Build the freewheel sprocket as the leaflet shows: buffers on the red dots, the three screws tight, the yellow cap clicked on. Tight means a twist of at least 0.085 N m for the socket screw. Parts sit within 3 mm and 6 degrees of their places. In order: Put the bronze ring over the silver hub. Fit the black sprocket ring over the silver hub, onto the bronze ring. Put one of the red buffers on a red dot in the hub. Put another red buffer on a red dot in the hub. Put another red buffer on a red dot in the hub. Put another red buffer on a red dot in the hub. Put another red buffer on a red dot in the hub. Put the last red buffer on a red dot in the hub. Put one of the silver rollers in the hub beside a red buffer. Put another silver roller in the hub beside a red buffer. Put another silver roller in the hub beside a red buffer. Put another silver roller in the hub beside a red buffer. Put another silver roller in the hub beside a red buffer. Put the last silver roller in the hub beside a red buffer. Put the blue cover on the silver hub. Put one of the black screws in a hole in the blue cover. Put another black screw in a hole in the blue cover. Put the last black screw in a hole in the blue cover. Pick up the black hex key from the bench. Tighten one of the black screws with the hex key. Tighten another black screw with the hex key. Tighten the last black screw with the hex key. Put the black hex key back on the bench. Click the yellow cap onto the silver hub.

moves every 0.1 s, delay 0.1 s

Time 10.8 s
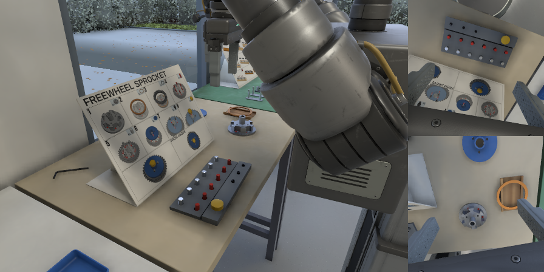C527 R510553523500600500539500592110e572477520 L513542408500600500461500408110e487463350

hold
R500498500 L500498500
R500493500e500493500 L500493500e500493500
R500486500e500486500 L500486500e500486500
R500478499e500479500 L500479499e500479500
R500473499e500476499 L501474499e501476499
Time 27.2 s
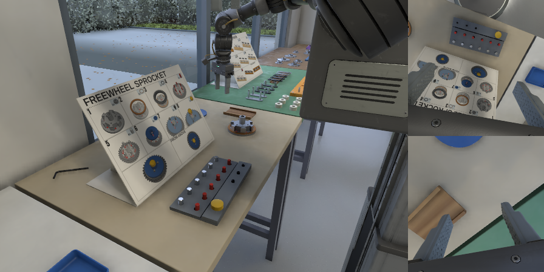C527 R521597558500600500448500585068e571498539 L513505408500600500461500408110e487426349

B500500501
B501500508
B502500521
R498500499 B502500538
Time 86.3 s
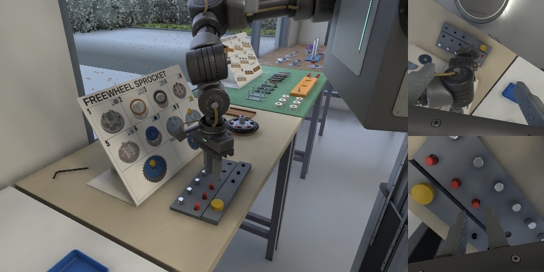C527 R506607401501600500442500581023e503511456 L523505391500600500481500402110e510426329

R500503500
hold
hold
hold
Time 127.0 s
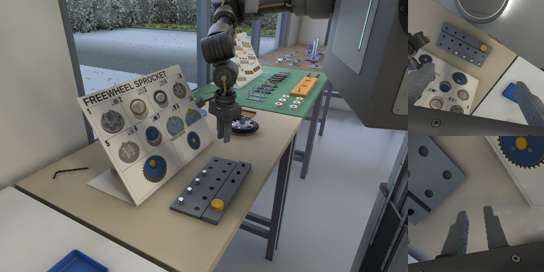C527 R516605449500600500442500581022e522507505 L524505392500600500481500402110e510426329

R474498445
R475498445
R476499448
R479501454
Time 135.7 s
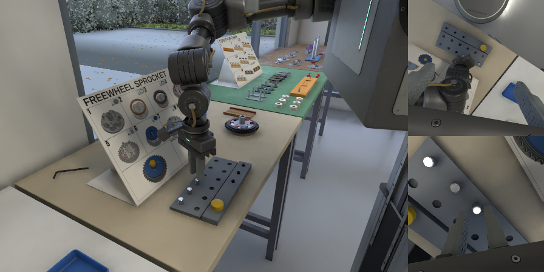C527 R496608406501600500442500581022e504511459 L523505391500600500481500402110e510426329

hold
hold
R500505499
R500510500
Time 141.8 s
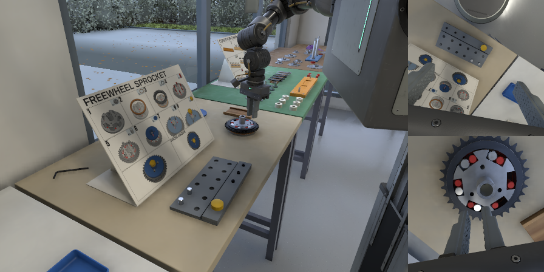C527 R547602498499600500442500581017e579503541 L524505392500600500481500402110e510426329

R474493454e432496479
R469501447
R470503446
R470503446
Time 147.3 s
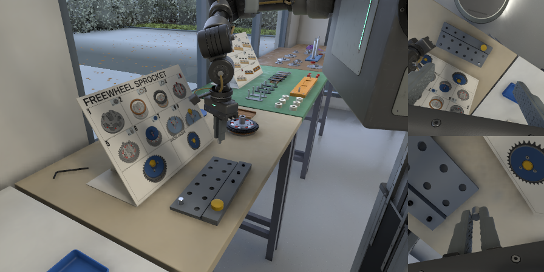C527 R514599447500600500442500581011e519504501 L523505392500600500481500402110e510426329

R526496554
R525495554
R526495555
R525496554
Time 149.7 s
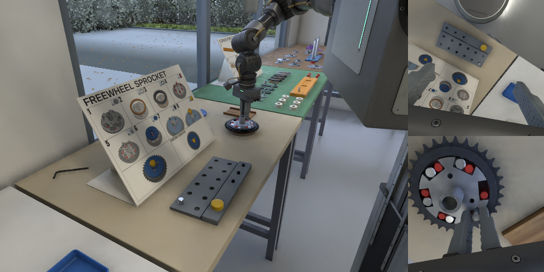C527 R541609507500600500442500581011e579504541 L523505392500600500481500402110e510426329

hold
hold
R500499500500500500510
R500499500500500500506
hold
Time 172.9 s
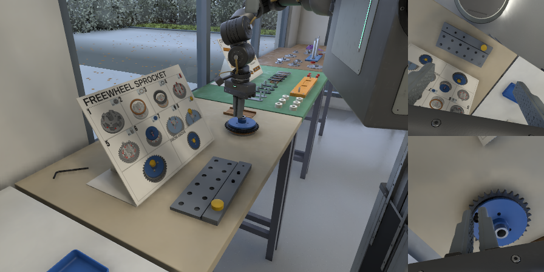C527 R532597485500600500439500579008e553499532 L524505392500600500481500402110e510426329

R500512526500509500500
R500521515
R500524507500501500500
R500517502
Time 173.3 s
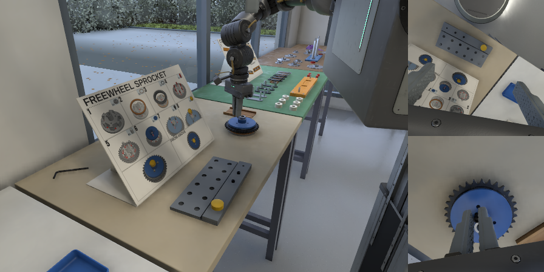C527 R532601494500600500448500586008e562500536 L524505392500600500481500402110e510426329

R500509499
R500502499
hold
hold
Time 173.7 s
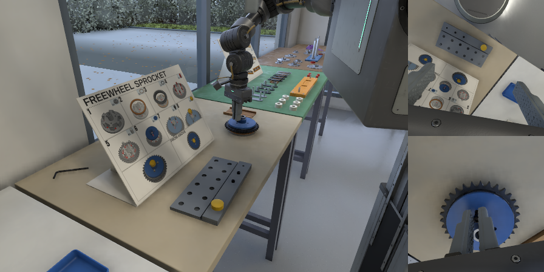C527 R532605494500600500448500586008e562502536 L523505392500600500481500402110e510426329

R500503499
R499506499
R499508499
R500508499
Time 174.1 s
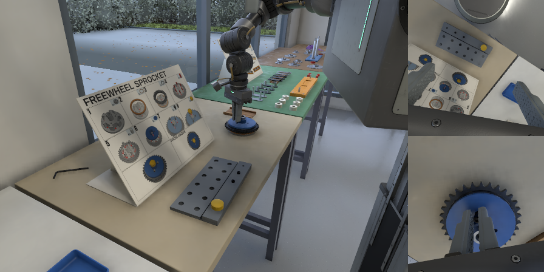C527 R532606494500600500448500586008e561503536 L524505392500600500481500402110e510426329

hold
hold
hold
R501501499500500500510
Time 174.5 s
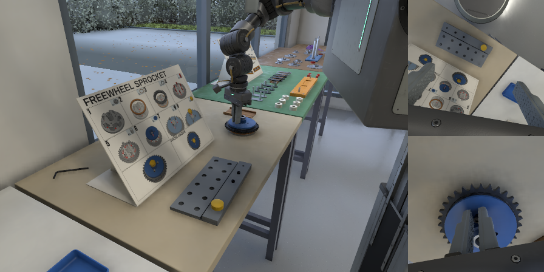C527 R531608494500600500448500586008e561504535 L524505392500600500481500402110e510426329

R501501499500500500506
hold
R500500500
R500494500
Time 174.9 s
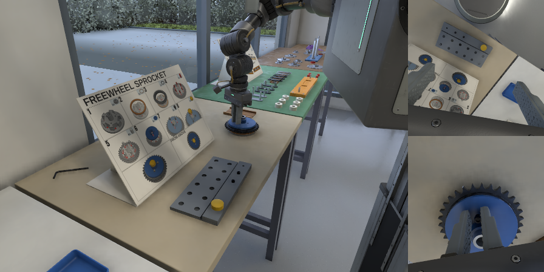C527 R532608494500600500448500586014e561504535 L523505392500600500481500402110e510426329

R500483500
R499475494500496500500
R499475484500489500500
R498483469500478500505e472489487
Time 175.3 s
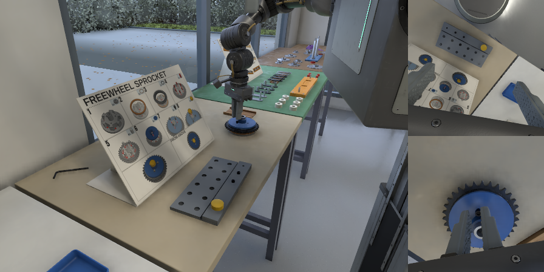C527 R532602493500600500446500584014e562502536 L524505392500600500481500402110e510426329

R497493455500467500500
R495500445500460500500
R496504441500457499500
R495503440500457499500
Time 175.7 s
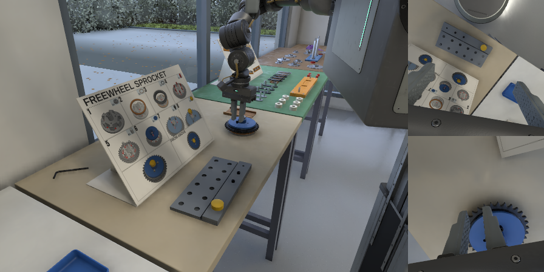C527 R531599479500600500420500559019e548500529 L524505392500600500481500402110e510426329

R496503440500456500500
R497503441500457500500e445508443
R497503440500457500500e449508439
R496503441500457500500e455507437
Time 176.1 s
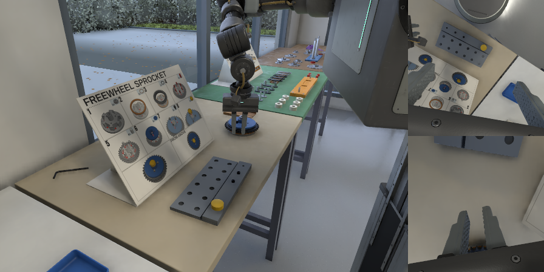C527 R529601453500600500400500499019e526504510 L524505392500600500481500402110e510426329

R496503440500457500500e461508436
R496503441500457500500e468508435
R496503441500457500500e473505435
R497505447499462500500
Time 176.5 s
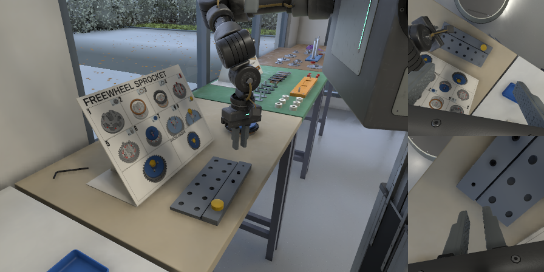C527 R528602431500600501417500445019e510507485 L523505392500600500481500402110e510426329

R498507459499470500500
R499511475500480500500
R499516488
R500515496
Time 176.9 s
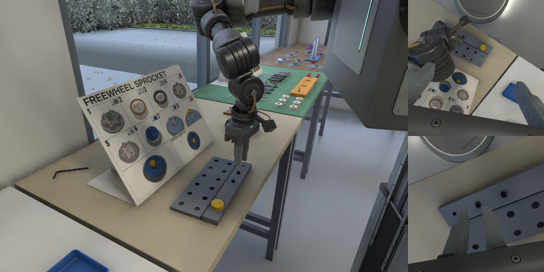C527 R527605416500600501442501418019e505510467 L523505391500600500481500402110e510426329

R500509499
hold
hold
hold
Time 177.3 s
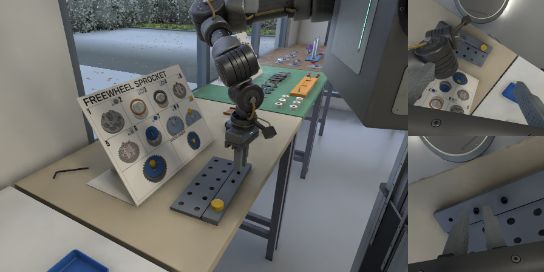C527 R527608416500600500443500418019e505513466 L523505392500600500481500402110e510426329

R500506500
R500512501
R501515501
R500513501
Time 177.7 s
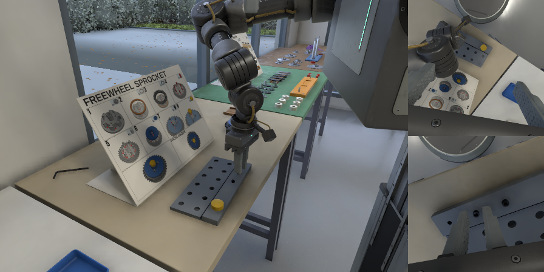C527 R527610416500600500443500418019e506515466 L524505391500600500481500402110e510426329

hold
R500503500
hold
R501500499500500500480
hold
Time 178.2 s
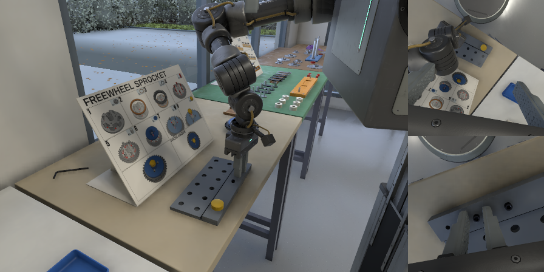C527 R527614416500600500442500418019e506518466 L523505391500600500481500402110e510426329

R500500500
hold
hold
hold
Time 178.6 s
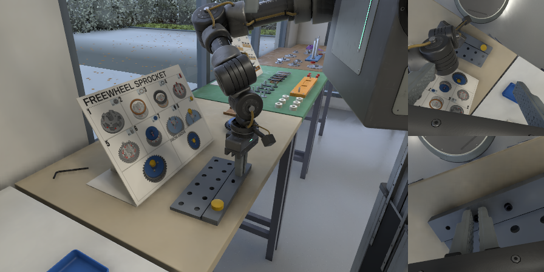C527 R527614416500600500443500418009e506518466 L523505392500600500481500402110e510426329

R500498500
R500489501
R501478504
R504473518500499500500
R508476533500498500500
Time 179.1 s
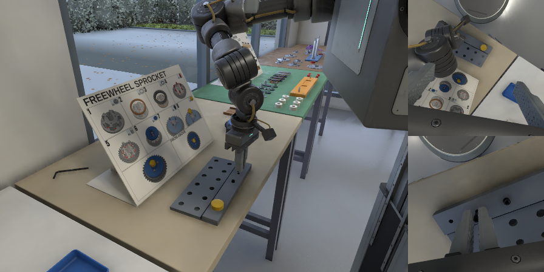C527 R527608417500600500442500418008e506515467 L523505391500600500481500402110e510426329

R512484548
R513490555500498500500e518487557
R514493559500497500500e525488562
R514493559500497500500
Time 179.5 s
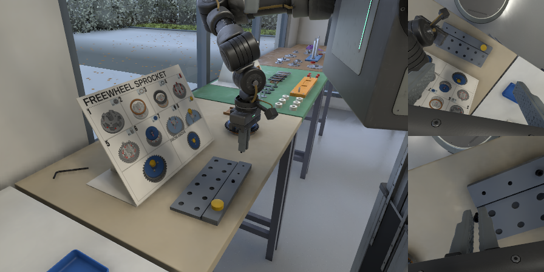C527 R531602435499600500445500417008e510509483 L523505392500600500481500402110e510426329

R514492558500497500500
R514493558
R514493559500498500500
R514493560500497500500
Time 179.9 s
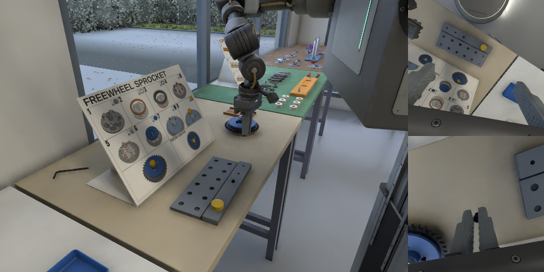C527 R536600457500600500448499415008e524505508 L523505391500600500481500402110e510426329

R514493559e569486554
R514493558501497500500 Le501500500
R513493555
R512494552501497499500
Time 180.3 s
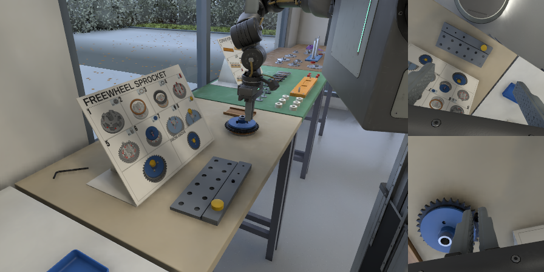C527 R541597480499600499451499413008e550500530 L524505392500600500481500402110e511427329

R510506541
R506516528
R503523514
R500521506
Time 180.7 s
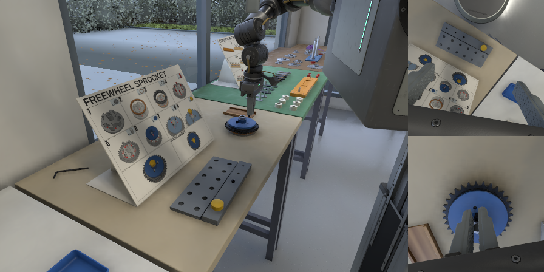C527 R545600494500600500453500412008e571500539 L524505392500600500481500402110e510426329

R500514501
hold
hold
hold
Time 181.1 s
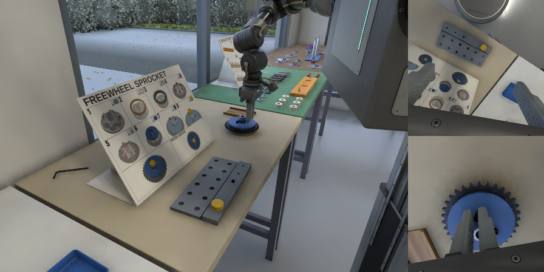C527 R545605495500600500453500412008e571503539 L523505391500600500481500402110e510426329

hold
R499503499
R499507498
R500510499
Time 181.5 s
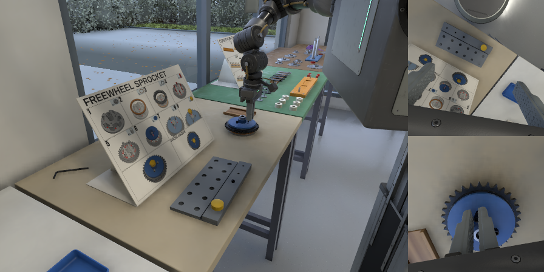C527 R545605495500600500453500412008e571503539 L524505392500600500481500402110e510426329

R500509499
R500506500
hold
hold
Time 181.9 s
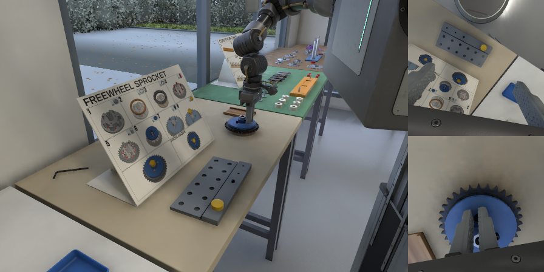C527 R545608495500600501453500412008e570505539 L524505391500600500481500402110e510426329

R500503500499500500500
hold
hold
hold
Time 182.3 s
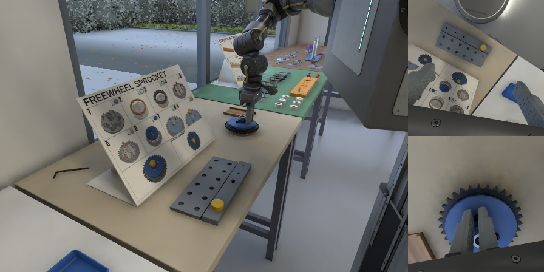C527 R545608495500600500453500412008e571505539 L524505391500600500481500402110e510426329

R500503500500500500510
R500503500500500500507
hold
hold
R500493499
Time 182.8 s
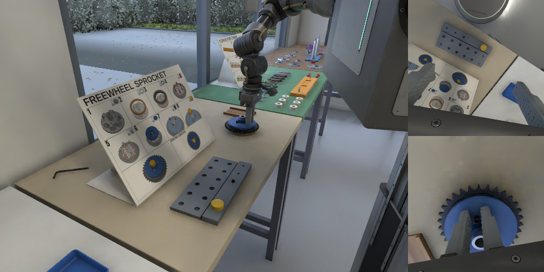C527 R544609495500600500453500412015e571505539 L523505392500600500481500402110e510426329

R501481499
R499474494500496500500
R496475485500490500500
R491483471500480500505
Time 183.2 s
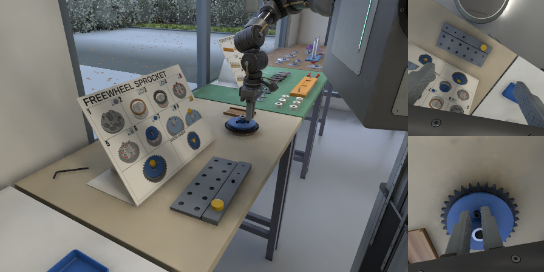C527 R545603494500600500454500411015e572502539 L524505392500600500481500402110e510426329

R487492456500470500500
R485499445500462499500
R484502441500460499500
R483502440500459500500
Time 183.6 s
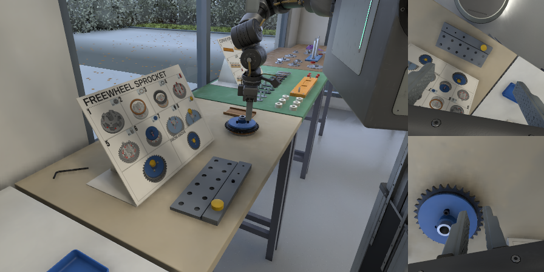C527 R541599482499600500480500402020e554502532 L524505392500600500481500402110e510426329

R484503442500460500500
R484503442500460500500e438507441
R485503443500460500500e445504439
R484502442500460500500
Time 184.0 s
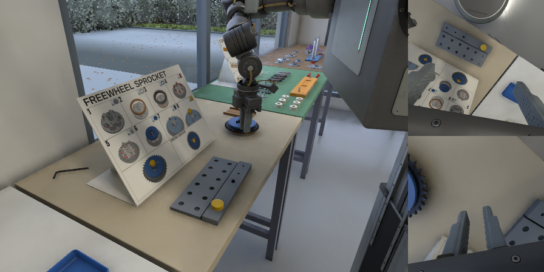C527 R534600457500600500540500408020e528506512 L523505392500600500481500402110e510426329

R484502442500460500500
R484502441499461500500e466499436
R484503442499461500500e470491436
R484502443499460500500
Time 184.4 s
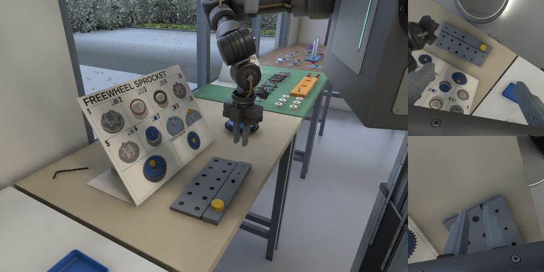C527 R528601435500600500581500441020e511507488 L523505391500600500481500402110e510426329

R485502443500460500500
R487504450500465500500
R490508463500473500500
R493512478499483500500
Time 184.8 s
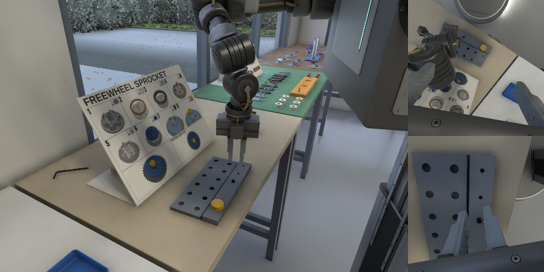C527 R523602414501600500599499488020e504506464 L523505391500600500481500402110e510426329

R497516489
R499515497
R500509500
R500503500
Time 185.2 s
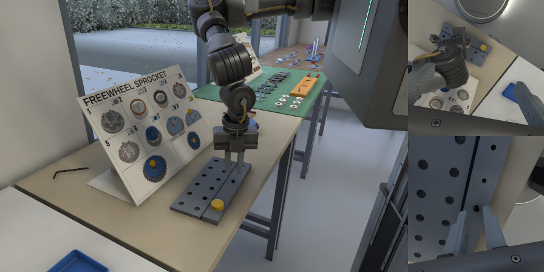C527 R521607408501600500600499503020e504510459 L523505391500600500481500402110e510426329

hold
hold
R500506500500500501500
R500512501
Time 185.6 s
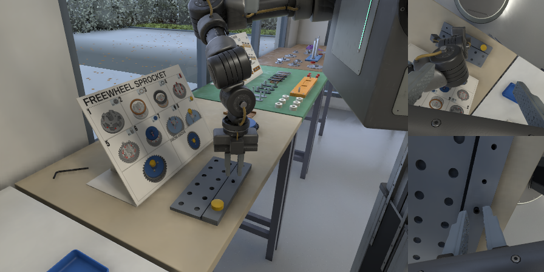C527 R521608407501600500600499503020e504511459 L523505391500600500481500402110e510426329

R501515501
R501513500
hold
hold
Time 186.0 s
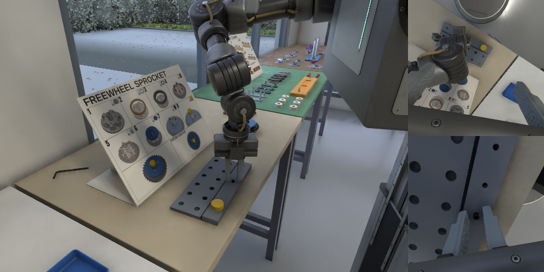C527 R521612408500600500600500503020e504515459 L523505392500600500481500402110e510426329

R500500500
R500500500500500500480
hold
hold
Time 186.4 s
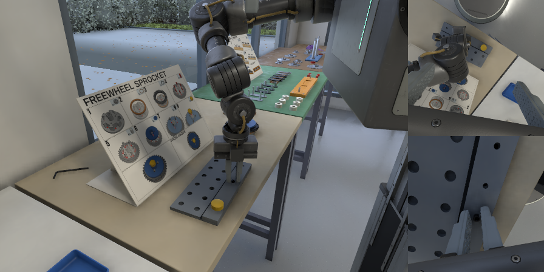C527 R521614408500600500600500503009e505516459 L524505391500600500481500402110e510426329

hold
R500493501
R500481502
R502474512
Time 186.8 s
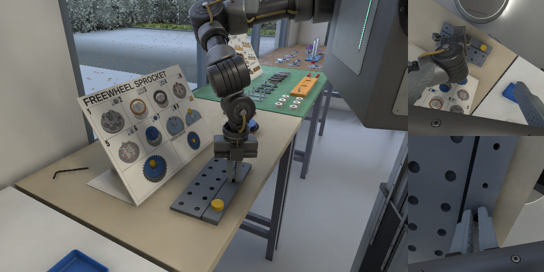C527 R521612408500600500600500503008e504515459 L523505391500600500481500402110e510426329

R505475529
R509482547e506478545
R511488559e513484557
R511492564e520489562
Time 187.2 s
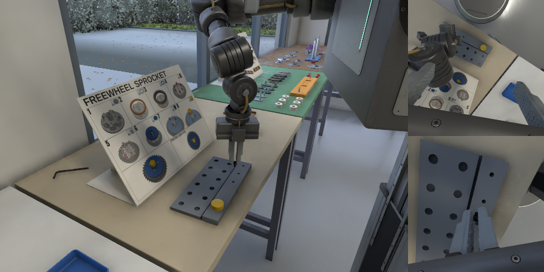C527 R523604420500600500600501503008e505507468 L523505391500600500481500402110e510426329

R512494564e526492567
R511494563
R511494562
R511494562
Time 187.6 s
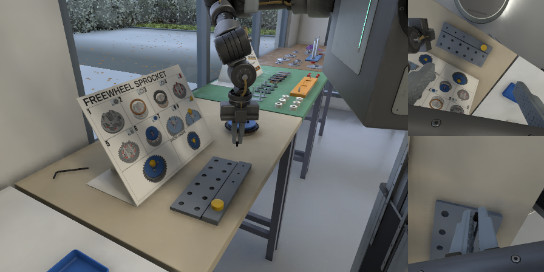C527 R527601444500600499600500503008e514503493 L523505392500600500481500402110e510426329

R511494562
R512494563e558488559
R512494562e562488554
R511494562e571497550
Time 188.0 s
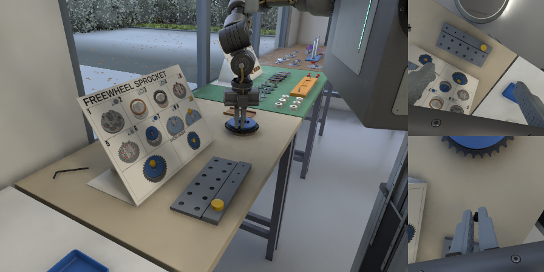C527 R531599465500600499600500503008e533500518 L523505392500600500481500402110e510426329

R511494562501501500500
R512494562
R511493561
R509500553
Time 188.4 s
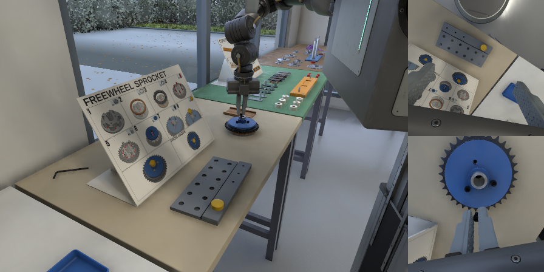C527 R535596491500600500600500502008e560498535 L524505392500600500481500402110e510427329

R507511539
R504521523
R501524510
R499519502
